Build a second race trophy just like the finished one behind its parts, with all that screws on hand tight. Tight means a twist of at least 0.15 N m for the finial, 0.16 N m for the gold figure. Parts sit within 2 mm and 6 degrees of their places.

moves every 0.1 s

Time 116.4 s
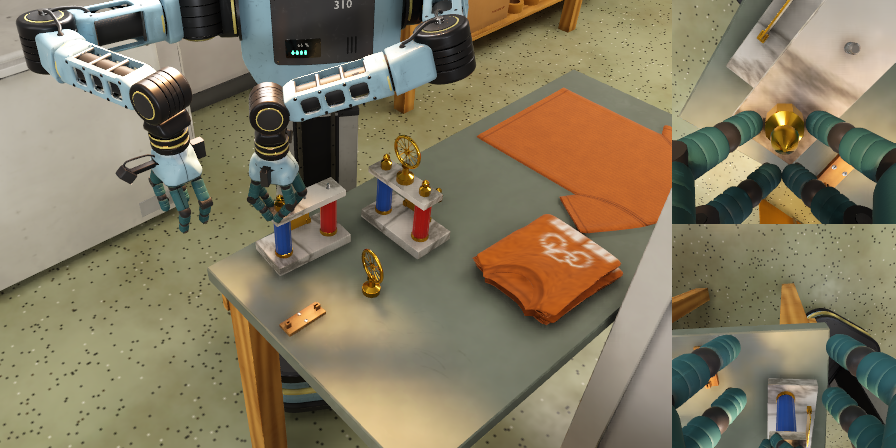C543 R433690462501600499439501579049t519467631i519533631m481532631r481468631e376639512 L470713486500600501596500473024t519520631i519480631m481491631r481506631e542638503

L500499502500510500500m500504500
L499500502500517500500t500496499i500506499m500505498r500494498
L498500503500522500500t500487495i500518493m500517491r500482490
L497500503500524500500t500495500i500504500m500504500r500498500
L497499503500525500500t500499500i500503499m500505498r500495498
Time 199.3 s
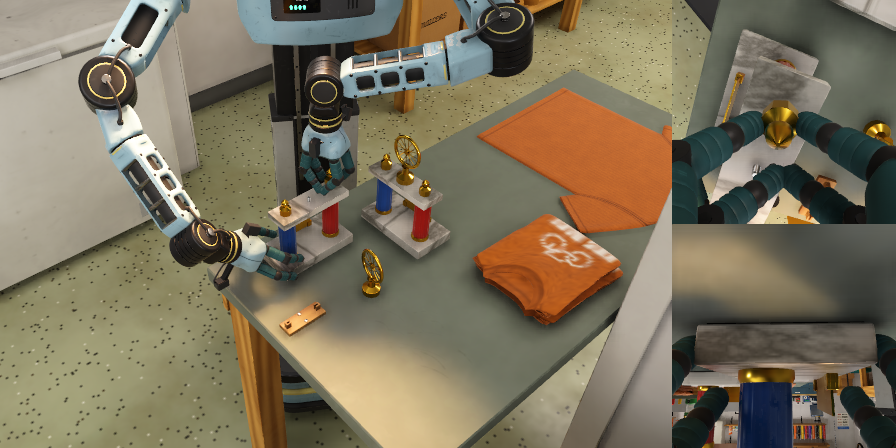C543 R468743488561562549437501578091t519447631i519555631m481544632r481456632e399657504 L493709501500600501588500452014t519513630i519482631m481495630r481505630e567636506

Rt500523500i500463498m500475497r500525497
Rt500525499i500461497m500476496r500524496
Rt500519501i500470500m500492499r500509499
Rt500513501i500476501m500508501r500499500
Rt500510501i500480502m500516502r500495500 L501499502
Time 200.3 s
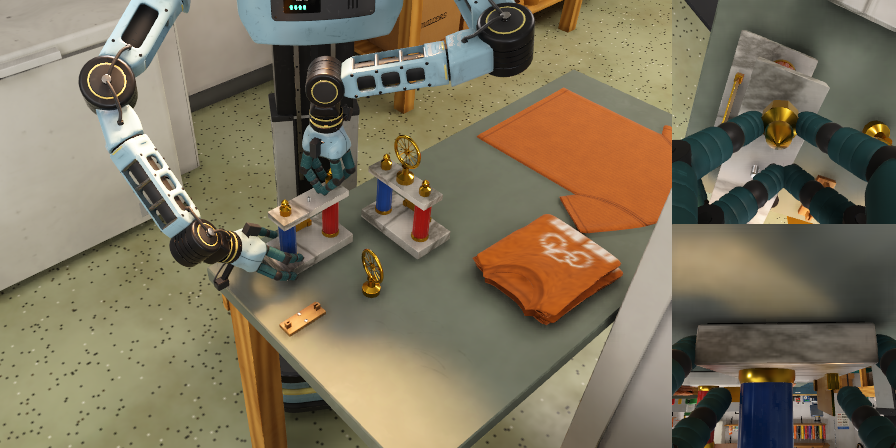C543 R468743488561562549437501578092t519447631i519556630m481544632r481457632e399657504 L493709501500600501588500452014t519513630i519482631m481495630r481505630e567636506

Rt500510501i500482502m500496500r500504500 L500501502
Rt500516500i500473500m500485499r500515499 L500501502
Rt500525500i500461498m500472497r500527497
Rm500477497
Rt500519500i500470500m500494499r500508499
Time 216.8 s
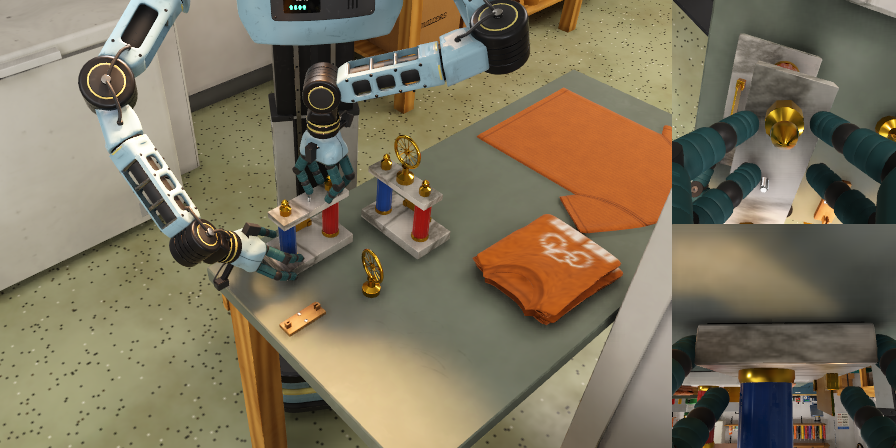C543 R468743488561562549437501578092t519447631i519555631m481545632r481456632e399657504 L492712502501600501583500444028t519523631i519478631m481478631r481522631e564634505

Rt500519501i500469500m500481499r500519499 Lt500496500i500504500m500505500r500495500
Rt500528499i500457496m500469495r500531495 Lt500496501i500503501m500503501r500497501
Rt500524500i500462498m500480497r500520497 Lt500503501i500497501m500501502r500499502
Rt500517500i500472500m500499500r500505499 L501500501499499500500m500503501r500497501
Rt500512501i500477501m500515503r500497500 Lm500505500r500495500
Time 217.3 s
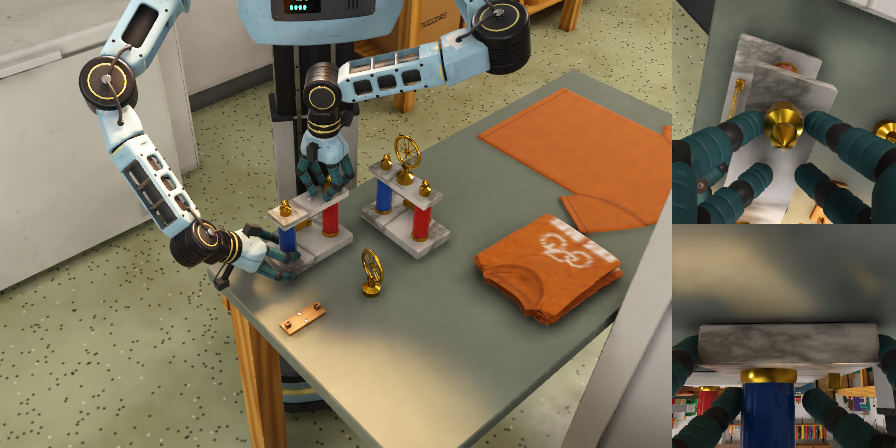C543 R468743488561562549437500578090t519449631i519556630m481520630r481467632e399657504 L492712502501600501584500446023t519520631i519481631m481486631r481514631e565634505

Rt500509501i500481502m500519503r500493500 Lm500505500r500495500
Rt500507501i500484502m500516501r500492500 L500499502500500500500m500505500r500494500
Rt500506501i500487502m500512500r500493500 Lm500505500r500495500
Rt500505501i500489502m500509500r500493500 L501499501m500505500r500495500
Ri500490501m500507499 Lt500496499i500506498m500506497r500494497
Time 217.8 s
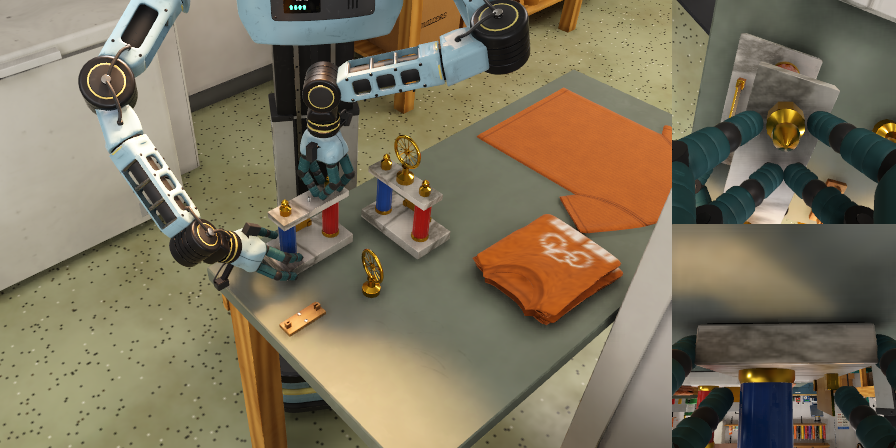C543 R468743488561562549437501578092t519447631i519555630m481542632r481458632e399657504 L492712502501600501585500447024t519521631i519480631m481493631r481507631e564634505

Rt500508501i500485502m500500499r500501500 Lt500487496i500519493m500517491r500483491
Rt500514501i500476501m500489500r500511500 Lt500496501i500504501m500503500r500497500
Rt500522500i500465499m500477498r500523498 Lt500499500i500502500m500504499r500496499
Rt500525499i500461497m500475497r500524496 Lt500492497i500514495m500515492r500484492
Rt500519500i500469500m500490499r500510499 Lt500483492i500526487m500526483r500473483
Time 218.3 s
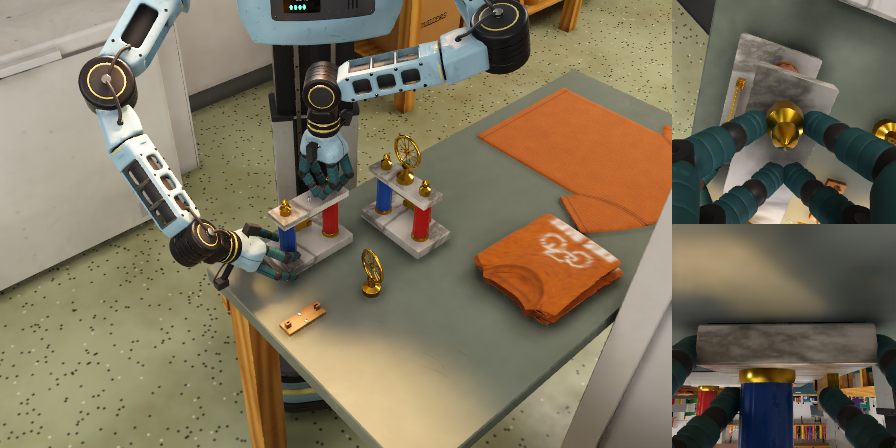C543 R468743488561562549437501578090t519449631i519555630m481526631r481467632e399657504 L492712502501600501585500447017t519517631i519484631m481494631r481506631e564634505

Rt500513501i500476501m500507501r500500499 Lt500482491i500529484m500529480r500471480
Rt500508501i500482502m500517502r500493500 L501500502500501500500t500482492i500530484m500530480r500470480
Rt500507501i500485502m500518501r500491500 L500499502500506500500
Rt500506501i500487502m500514500r500491500 L499499503500513500500
Rt500505501i500489502m500510500r500493500 L498499503500520500500
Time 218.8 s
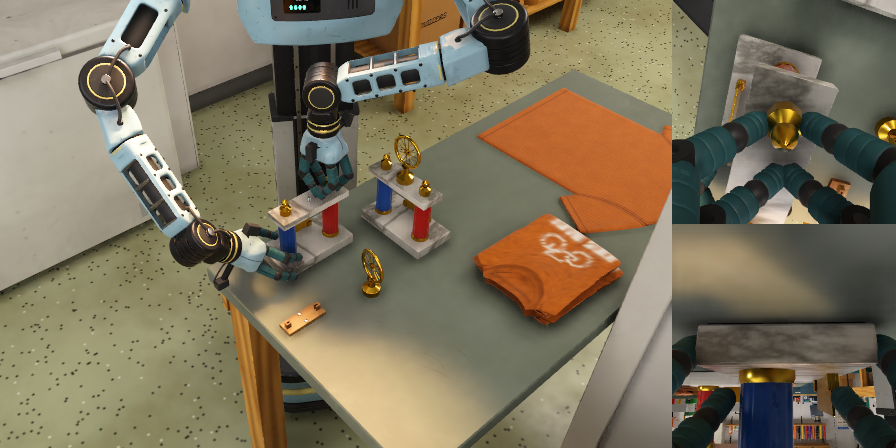C543 R468743488561562549437501578091t519448631i519555630m481538632r481461632e399657504 L492712502501600501583500444014t519516630i519485630m481495630r481505631e564634505

Ri500490502m500507500r500495500 L498499504500524500500
Rt500507501i500486502m500501500r500500501 L498499505500526500500
Rt500512501i500479501m500492500r500508500 L498499505500526500500
Rt500519501i500468500m500480499r500520499 L498499505500526500500
Rt500526499i500458497m500471496r500529495 L499499505500526500500
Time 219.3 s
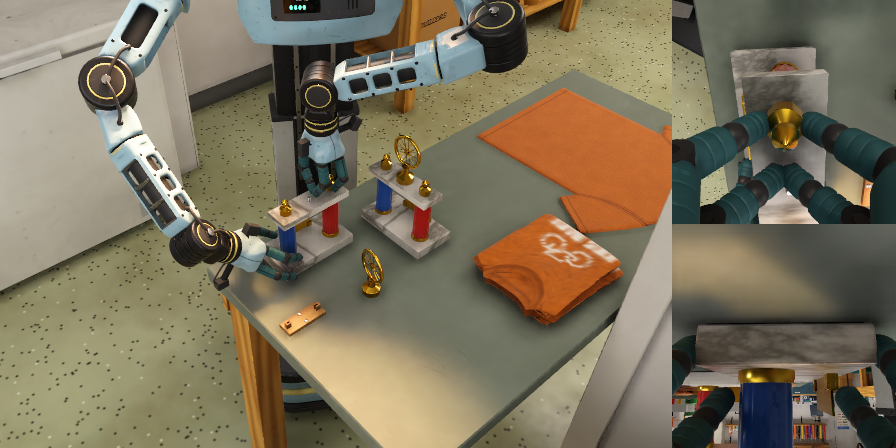C543 R468743488561562549437501578090t519448631i519555630m481538632r481463632e399657504 L490712503501600501557500418014t519516630i519485630m481495630r481505631e563633505

Rt500522500i500465499m500483498r500517498 L499499505500526500500
Rt500516501i500473501m500501501r500503500 L500499506500526500500
Rt500511501i500478502m500514502r500496500 L500499506500526500500
Rt500509501i500482502m500517502r500493500 L500499506500526500500
Rt500507501i500485502m500515501r500492500 L500499506500526500500e497493498
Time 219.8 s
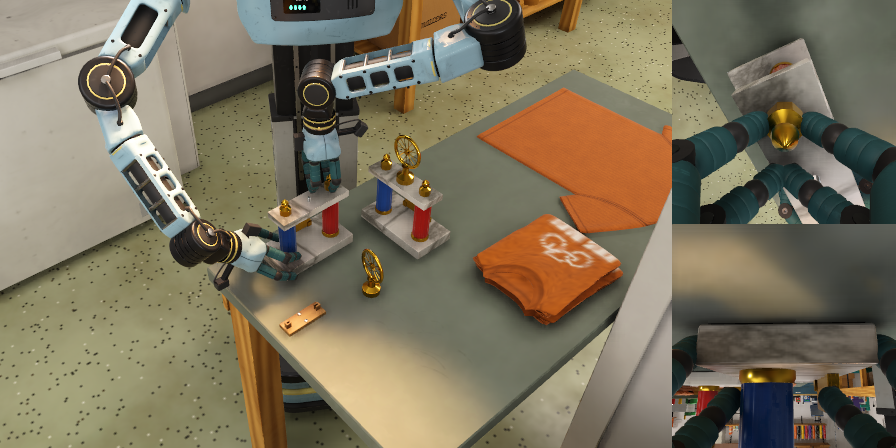C543 R468743488561562549437501578091t519448631i519555630m481533632r481464632e399657504 L490712504501600501524500403014t519516630i519485630m481495630r481505631e562632504

Rt500506501i500488502m500512500r500493500 L500499506500526500500
Rt500505501i500489502m500509500r500494500 L500499506500526500500
Rt500506501i500488502m500504500r500497500 L500499505500526500500
Rt500510501i500481502m500496500r500504500 L501499506500526500500
Rt500517500i500471500m500484499r500516499 L501499506500526500500
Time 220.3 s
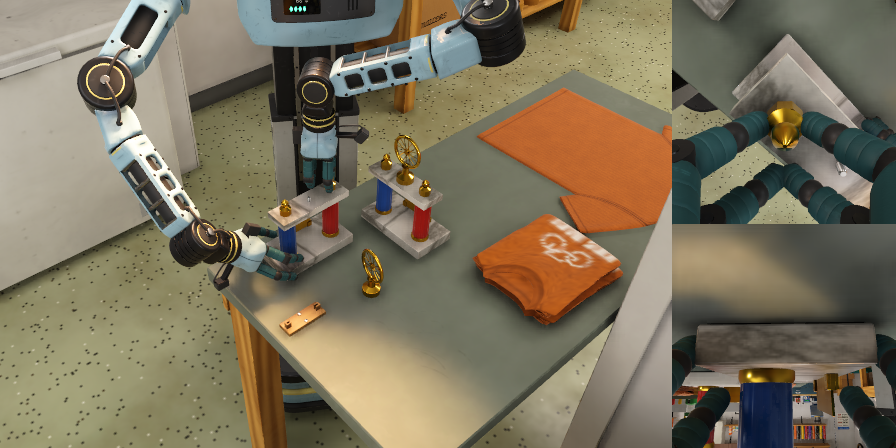C543 R468743488561562549437501578091t519447631i519555631m481544632r481457632e399657504 L489712506501600500488500401014t519516630i519485630m481495630r481505631e561629504

Rt500526499i500459497m500472496r500528496 L501499506500526500500
Rt500524500i500461498m500478497r500522497 L502499506500526500500
Rt500518500i500470500m500496499r500507499 L502499506500526501500
Rt500512501i500476501m500512502r500498500 L502499506500526500500
Rt500509501i500480502m500518502r500494500 L503499506500526500500
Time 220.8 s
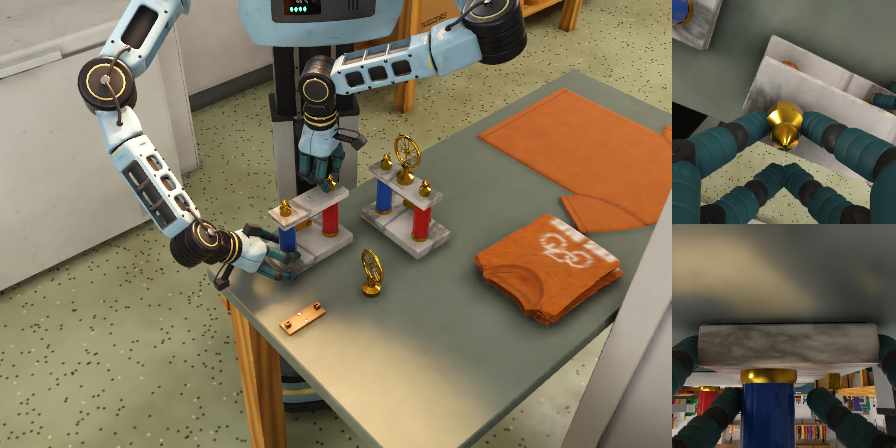C543 R468743488561562549437500578090t519449631i519556630m481525631r481466632e399657504 L489712508501600500453500412014t519516630i519485630m481495630r481505631e561628504

Rt500507501i500484502m500516501r500492500 L503499505500526500500
Rt500506501i500486502m500513500r500492500 L503499505500526500500
Rt500505501i500488502m500510500r500493500 L504499505500526500500e500492500
Ri500490502m500507500r500494500 L504499505499526500500
Ri500489502m500503500r500497500 L504499504499526500500
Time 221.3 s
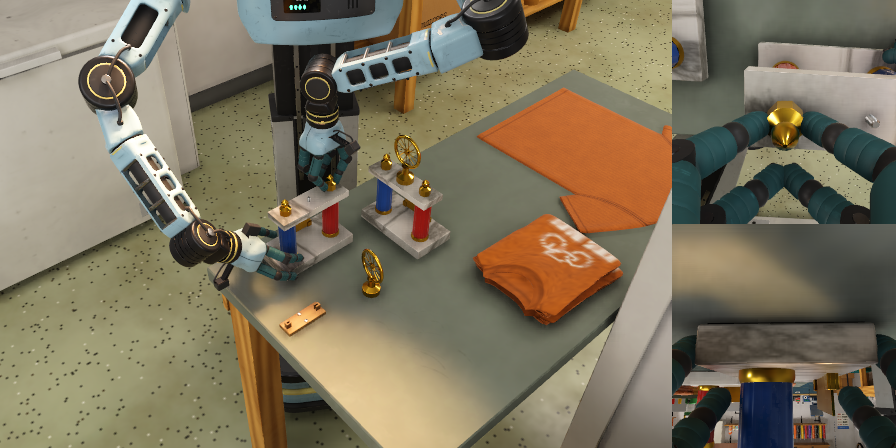C543 R468743488561562549437501578092t519447631i519556630m481544632r481457632e400657504 L490712509501600500425500434014t519516630i519485630m481495630r481505631e561626503

Rt500510501i500481502m500494500r500506500 L504499504500526500500
Rt500517500i500470500m500483499r500517499 L504499504500526500500
Rt500526499i500458497m500471496r500529496 L505499504500526500500
Rt500523500i500463498m500480497r500520497 L505499503500526500500i500529483
Rt500517501i500471501m500497500r500505500 L505498503500526500500
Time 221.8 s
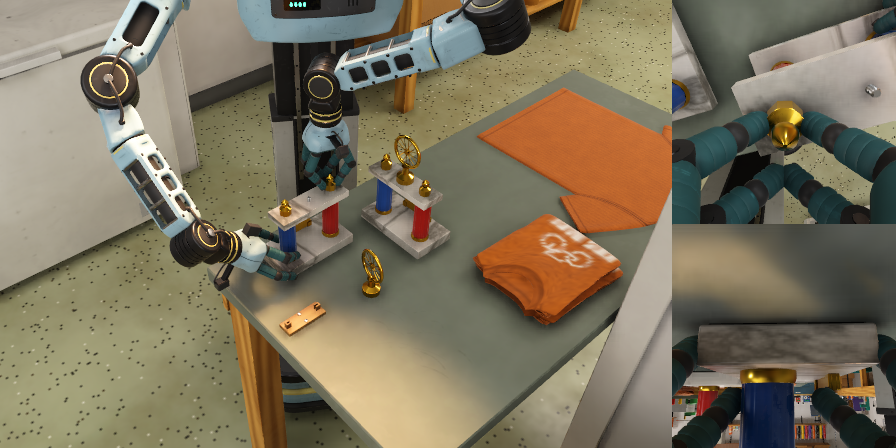C543 R468743488561562549437500578090t519450631i519555630m481522630r481467632e400656504 L492712510501600499406500466014t519516630i519485630m481495630r481505631e561624503

Rt500512501i500477501m500512502r500498500 L505498502500526500500
Rt500509501i500481502m500518502r500494500 L505498502500526500500
Rt500507501i500485502m500516501r500492500 L505498502500526500500
Rt500506501i500487502m500513500r500492500 L504498502500526501500
Rt500505501i500489502m500509500r500493500 L504498501500526501500
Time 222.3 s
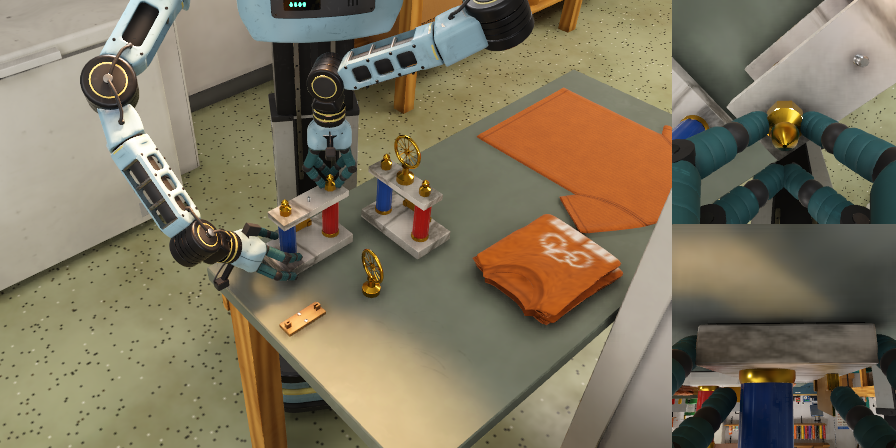C543 R468743488561562549437501578091t519448631i519555630m481540632r481460632e400656504 L493712511500600500400500502014t519516630i519485630m481495630r481505631e562622504

Ri500490502m500507500r500494500 L505499501499526500500
Rt500507501i500485502m500501500r500499500 L505499501499526500500
Rt500512501i500478502m500492500r500508500 L505499501499527500500
Rt500519501i500468500m500480499r500520499 L505498500500527500500
Rt500526499i500459497m500472496r500528496 L504498500500526500500
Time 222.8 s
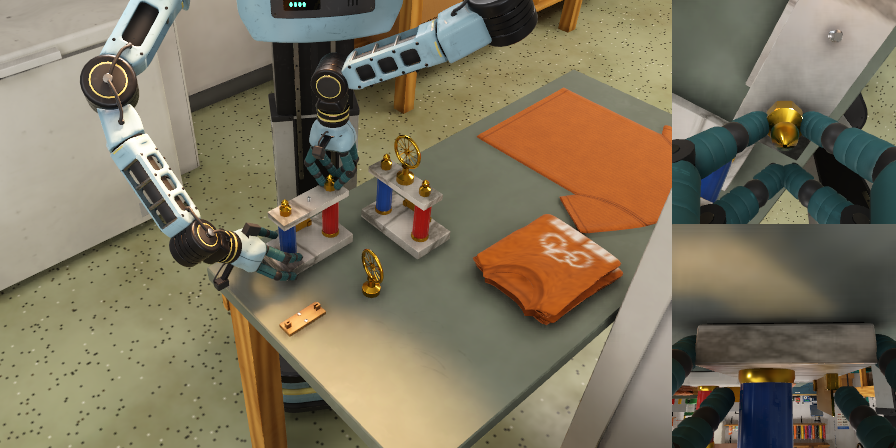C543 R468743488561562549437501578090t519448631i519555631m481537632r481463632e400656504 L495712511500600499407500538014t519516630i519485630m481495630r481505631e563620504

Rt500521500i500465499m500484498r500516498 L504498500500526500500
Rt500515500i500474500m500502500r500502499 L504498500500526500500
Rt500510500i500478501m500514502r500496500 L504499500500526500500
Rt500508501i500482502m500517502r500493500 L504499500500526500500
Rt500507501i500485502m500515501r500492500 L504499499500526501500
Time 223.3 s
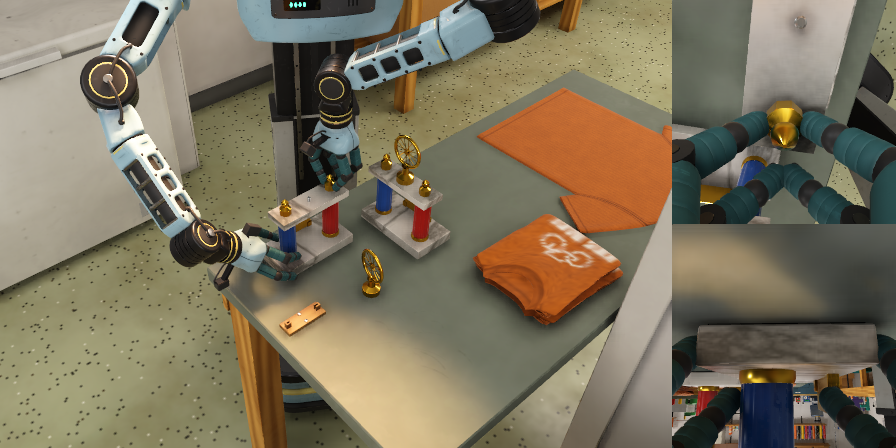C543 R468743488561562549437501578091t519448630i519555630m481533632r481464632e400656504 L497712510500600500427500568014t519516630i519485630m481495630r481505631e563619504

Rt500506501i500488502m500511500r500492500 L504499499500526501500
Rt500505501i500489502m500509500r500493500 L504499499500526501500
Ri500491502r500495500 L504499498499526500500
Rt500506501i500487502m500502500r500499500 L503498498500526500500i501530483
Rt500511501i500480502m500493500r500507500 L503498498500527500500
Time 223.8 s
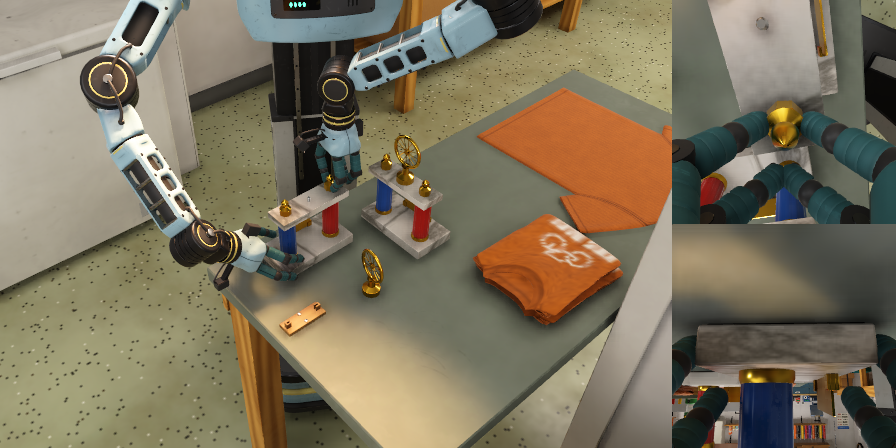C543 R468743488561562549437501578092t519447631i519556630m481545632r481455632e400656504 L498712509500600500456500590014t519516630i519485630m481495630r481505631e564617504

Rt500518501i500470500m500482499r500518499 L502498498500527500500
Rt500525499i500459497m500472496r500528496 L502498498500527500500
Rt500522500i500465499m500482498r500518498 L501498498500526500500
Rt500515501i500474501m500500501r500503500 L501498498500526501500
Rt500511501i500478501m500513502r500496500 L501498498500526501500
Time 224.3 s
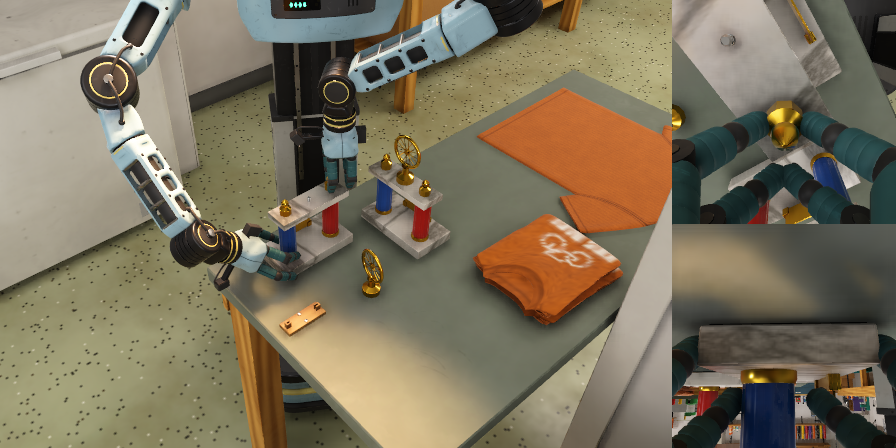C543 R468743488561562549437500578090t519449630i519556630m481523631r481467632e400656504 L499712507500600500491500600014t519516630i519485630m481495630r481505631e563616504

Rt500508501i500482502m500517502r500493500 L501499498500526501500
Rt500507501i500485502m500515500r500492500 L501499498500526500500
Rt500506501i500488502m500511500r500492500 L500499498500526500500
Rt500505501i500489502m500509500r500493500 L500499498500526500500
Ri500490502m500506500r500495500 L500499498500526501500
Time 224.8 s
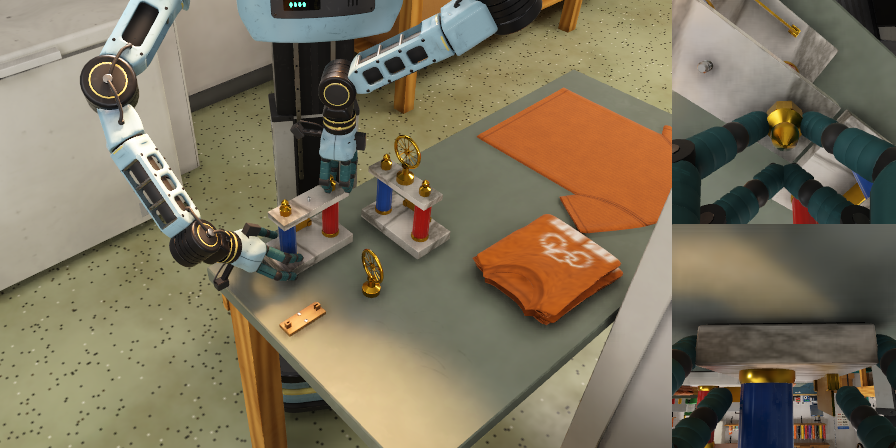C543 R468743488561562549437501578092t519448631i519556630m481543632r481457632e400656504 L499712506500600501527500596014t519516630i519485630m481495630r481505631e563615504

Rt500508501i500484502m500499500r500501500 L499499498500527501500t500483493i501530482
Rt500514501i500476501m500488499r500512500 L499499498500527500500
Rt500523499i500463498m500475497r500525497 L499498498500527500500
Rt500527499i500456496m500471495r500529495 L499498498500526500500
Rt500522500i500465499m500487498r500513498 L498499499500526500500
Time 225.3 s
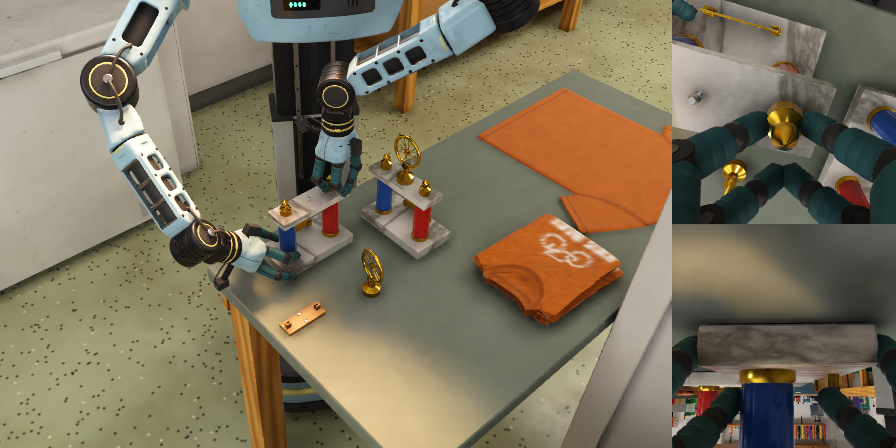C543 R468743488561562549437501578089t519449631i519555630m481525630r481467631e400656504 L498712504500600501560499580014t519516630i519485630m481495630r481505631e562615504

Rt500514501i500473501m500506501r500502500 L498499499500526500500
Rt500511501i500478502m500517503r500496501 L498499499500526500500
Rt500508501i500482502m500518502r500493500 L498499499500525501500
Rt500507501i500485502m500515501r500492500 L499499500500523501500
Rt500506501i500488502m500511500r500492500 L499499500500517501500
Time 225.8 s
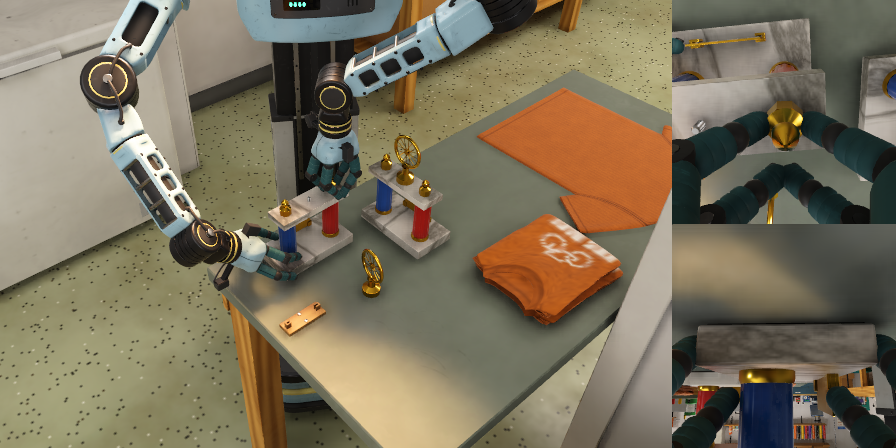C543 R468743488561562549437501578091t519448631i519555630m481537632r481461632e400656504 L497712503500600501584500554014t519516630i519485630m481495630r481505631e561615504

Rt500505501i500489502m500509500r500493500
Ri500490502 L501498502
Rt500509501i500484502m500499500r500502500
Rt500515501i500475501m500487500r500513500
Rt500523500i500462498m500474497r500526497
